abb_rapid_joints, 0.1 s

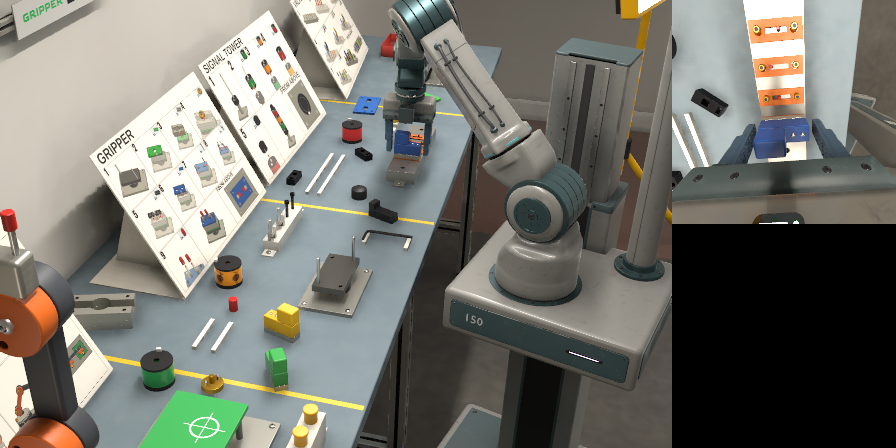R joints 93 41 -48 99 36 56 10, -251 -421 56, 0 0 -100, -27 96 0, 73. Torso joints 480. Base. Camera 1366 377 899, -74 -45 -50, -52 85 0
MoveAbsJ [92.9,41.4,-47.9,98.9,36.2,56.3,9.5], vmax, fine, tool0;
g_MoveTo 73.5;
Set_torso [479.7];
Set_base [0.0,0.0,0.0];

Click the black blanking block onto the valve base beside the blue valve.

MoveAbsJ [92.7,41.0,-48.2,98.7,35.8,56.8,9.7], vmax, fine, tool0;
